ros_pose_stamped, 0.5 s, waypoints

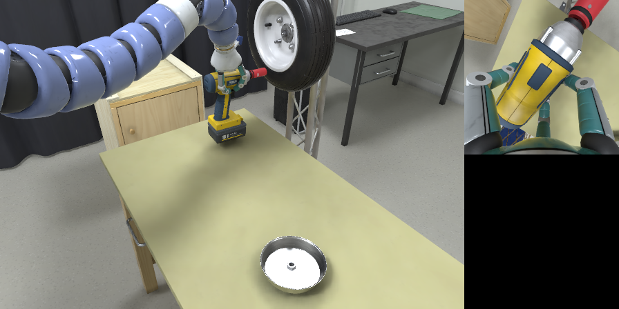R 902 123 231, 20 26 -94, 5 -97 -25, 41, tips 0 -45 146, 15 18 145, -10 14 144. Camera 362 -807 716, 41 71 -57, 85 -52 -2
pose: {position: {x: 0.9019, y: 0.1228, z: 0.2314}, orientation: {x: -0.986, y: -0.013, z: -0.106, w: 0.129}}
gripper: {position: 0.0413}
thumb: {thumb_x: 0.0000, thumb_y: -0.0454, thumb_z: 0.1455}
index: {index_x: 0.0150, index_y: 0.0182, index_z: 0.1447}
middle: {middle_x: -0.0100, middle_y: 0.0138, middle_z: 0.1441}

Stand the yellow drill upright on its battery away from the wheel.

pose: {position: {x: 0.8467, y: 0.0284, z: 0.2429}, orientation: {x: -0.986, y: -0.012, z: -0.106, w: 0.131}}
gripper: {position: 0.0265}
thumb: {thumb_x: 0.0000, thumb_y: -0.0152, thumb_z: 0.1375}
index: {index_x: -0.0100, index_y: -0.0068, index_z: 0.1237}
middle: {middle_x: 0.0136, middle_y: -0.0096, middle_z: 0.1220}
